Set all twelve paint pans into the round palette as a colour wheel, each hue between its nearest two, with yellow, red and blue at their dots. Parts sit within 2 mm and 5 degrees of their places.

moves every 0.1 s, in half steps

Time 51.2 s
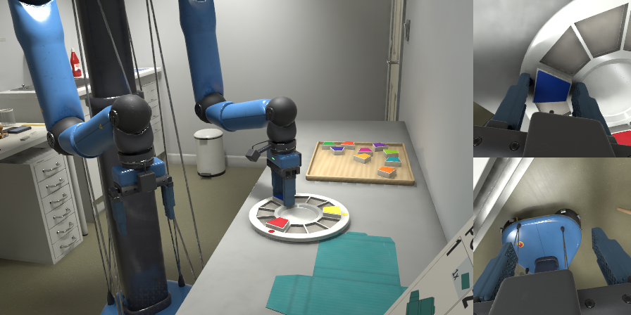C518 R449601443500600500417500444094e394565496 L524616496500600500534500406049e477566560

hold
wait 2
L498496500
L498492500
L498480500
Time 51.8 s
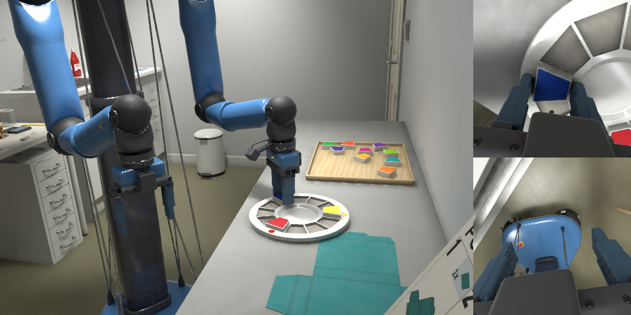C518 R449601443500600500417500444094e394565496 L524615496500600500534500406049e477566560

L500468500
L504462501
L509466505500498500503
L520476511500496500500
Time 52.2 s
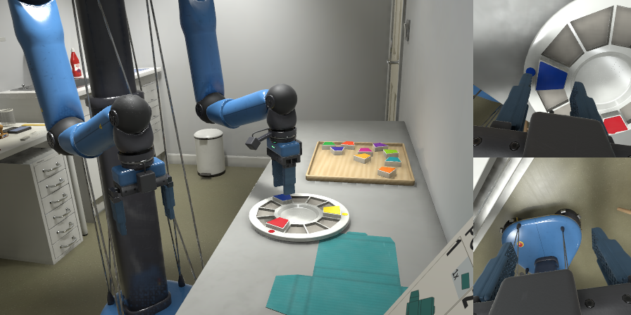C518 R449601443500600500417500444094e394565496 L525608497501600500534500406049e478566559

L535486519500494500500
L555494529500490502500
L568500537500488500500
L577502541500486500500
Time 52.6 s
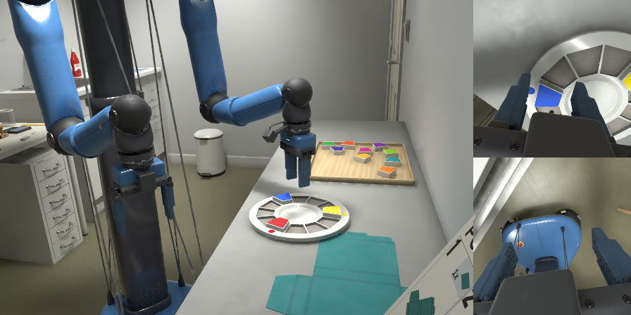C518 R449601443500600500417500444094e394565496 L536606502500600500540500409052e481565558

L581502543502484500500
L581498541502484500500
L579498541500486498500
L577500541500486498500
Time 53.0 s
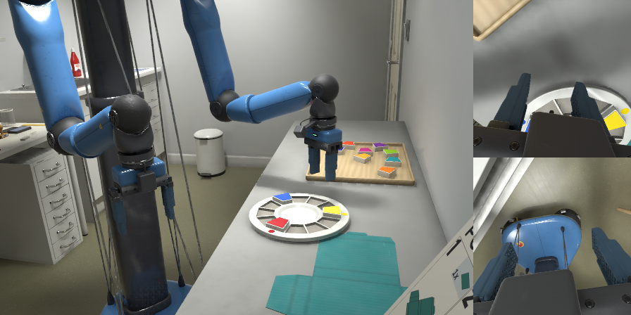C518 R449601443500600500417500444094e394565496 L554606511500600500551500414052e490564555

L577502543502486500500
L579500543502486500500
L579498543500486498500
L579496541500484498500
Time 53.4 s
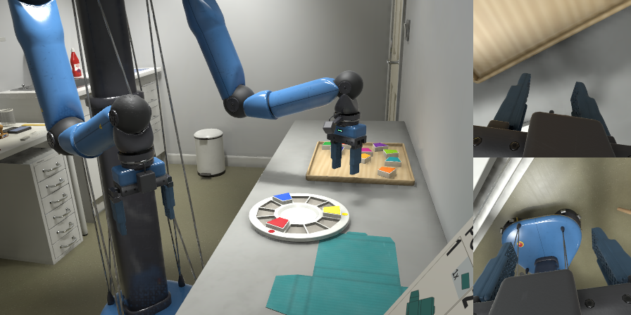C518 R449601443500600500417500444094e394565496 L571607520499600500560500420052e500561554

L579496541500484498500
L577498541502486500500
L577500541502486500500
L576500540500486498500
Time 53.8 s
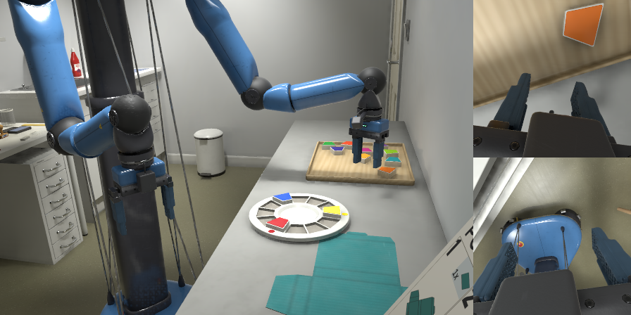C518 R449601443500600500417500444094e394565496 L589607529499600501569501427052e514555554

L572502536500486498500
L557504530500490498500
L542508522500492498500
L524512513
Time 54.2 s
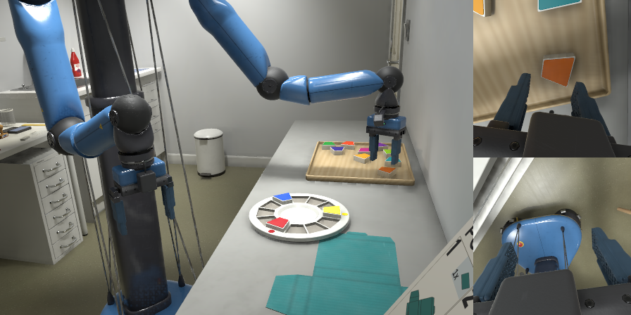C518 R449601443500600500417500444094e394565496 L602608535500600500575500433052e524549554

L513512504500498500500
L504508501
L502504502
hold
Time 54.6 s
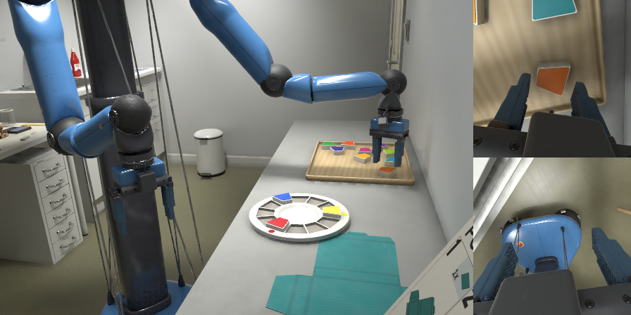C518 R449601443500600500417500444094e394565496 L604610536499600500575500434052e526547555

hold
hold
L498502498
L498506498
L498512498
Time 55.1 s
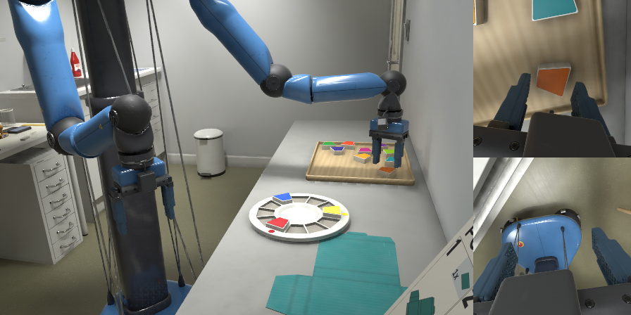C518 R449601443500600500417500444094e394565496 L604611536500600500575500434052e526547554

L498516500
L498518500
L500518500
L502514500
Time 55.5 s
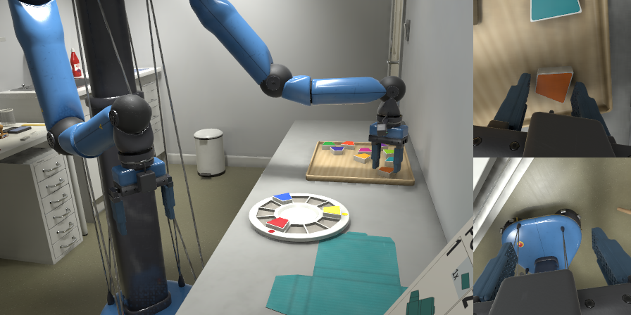C518 R449601443500600500417500444094e394565496 L603615536500600500575500434052e526547554

L500508500
hold
hold
L500500500500500500483
hold
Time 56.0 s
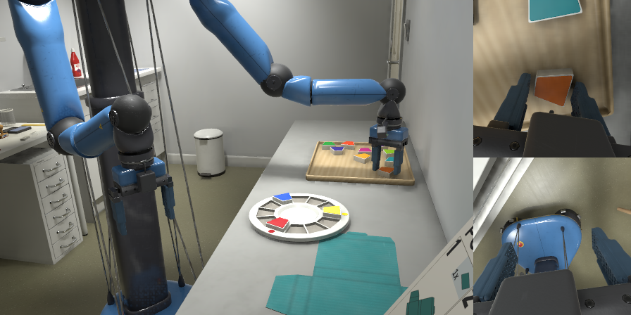C518 R449601443500600500417500444094e394565496 L603616536500600500575500434052e527547554

hold
hold
hold
hold
L498500500500500500494
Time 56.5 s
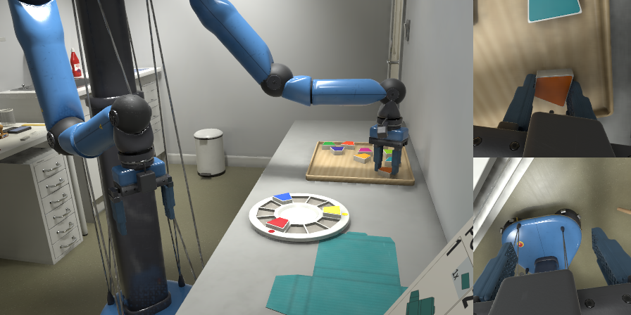C518 R449601443500600500417500444094e394565496 L604616536500600500575500434040e527547554

hold
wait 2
L500496502
L500492502
L502482502
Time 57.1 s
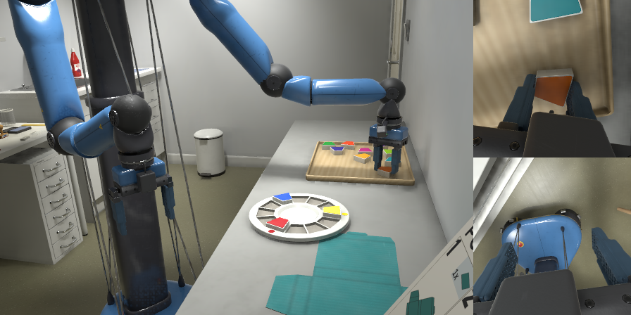C518 R449601443500600500417500444094e394565496 L603615536500600500575500434040e526547554

L500472500
L498464500
L495460497
L488462486500502500500
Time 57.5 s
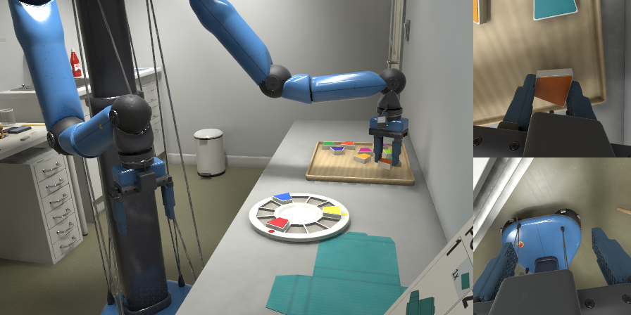C518 R449601443500600500417500444094e394565496 L603608536500600500575500434040e525548555

L480470475500504500500
L468480462500508500500
L459490451500510500500
L451496442500510500500
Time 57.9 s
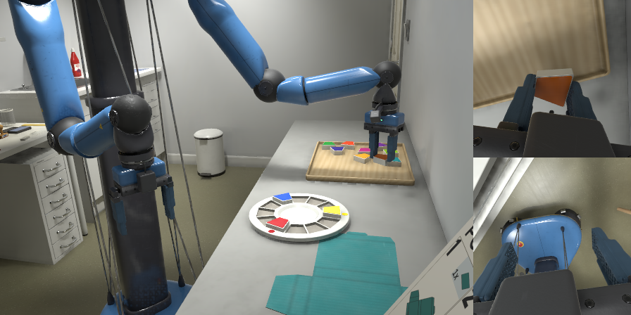C518 R449601443500600500417500444094e394565496 L598604529500600500572500431040e520551552

L448498437500512500500
L444500433500514502500
L443502429500512502500
L445502429500512500500
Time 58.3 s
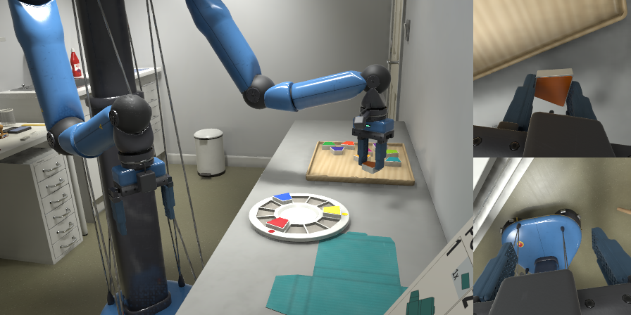C518 R449601443500600500417500444094e394565496 L584604514500600501565501424040e513554548

L446502431500514500500
L444500433498512500500
L444500433498512500500
L444500433500512502500
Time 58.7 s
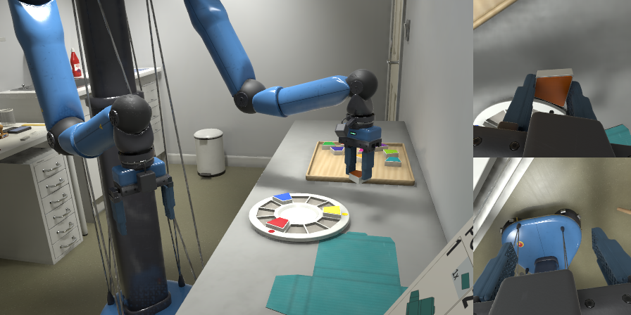C518 R449601443500600500417500444094e394565496 L572604499500600500557500418040e506556544

L444496431500514500500
L446496431500514500500
L446498433500512500500
L446498433498512500500
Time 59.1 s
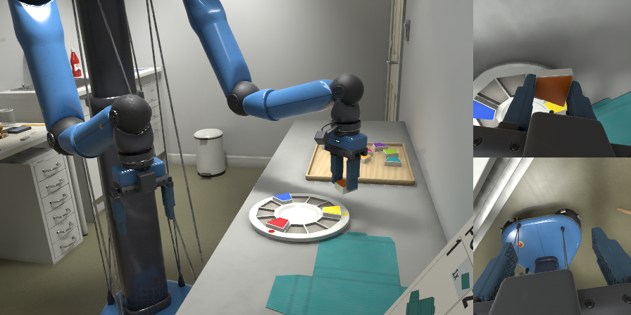C518 R449601443500600500417500444094e394565496 L559603484501600501549501413040e502556538

L444500433498512502500
L442500434500512502500
L444498433500514500500
L449498439498512500500
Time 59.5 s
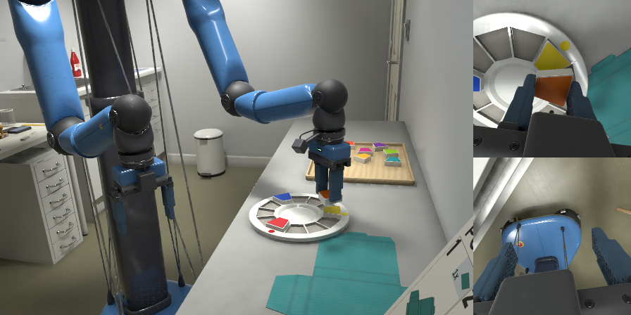C518 R449601443500600500417500444094e394565496 L547604470500600501540501408040e499555532

L454500444498510500500
L464510459500508500500
L476518471500506500500
L487524482
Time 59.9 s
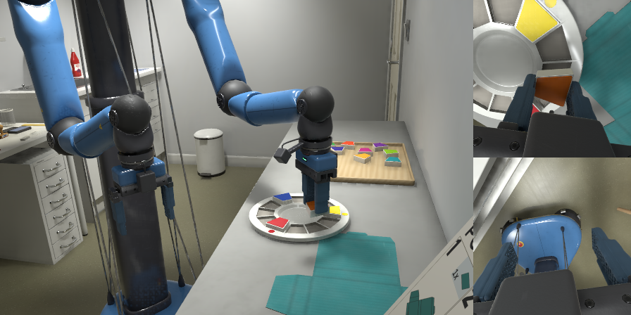C518 R449601443500600500417500444094e394565496 L538606460500600501534501406040e496553528

L495526493
L498526498
L498522502
L498512502
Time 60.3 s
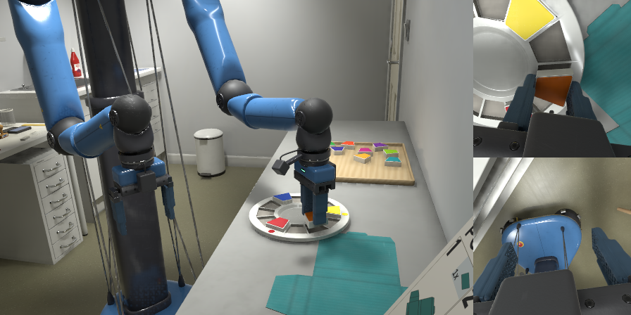C518 R449601443500600500417500444094e394565496 L537611459500600501534501406040e496553527

L500504500
hold
L500500500
hold
hold
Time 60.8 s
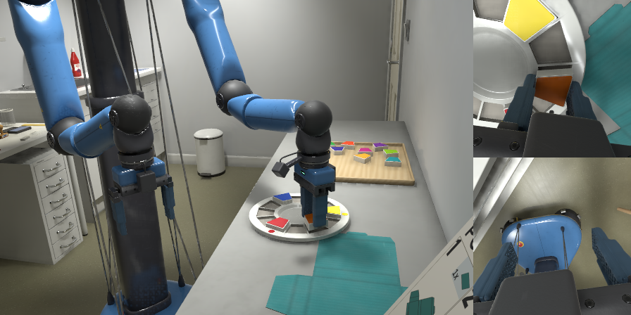C518 R449601443500600500417500444094e394565496 L537612459500600501534500406040e496553527

L502502500
hold
L502502502
L502504502
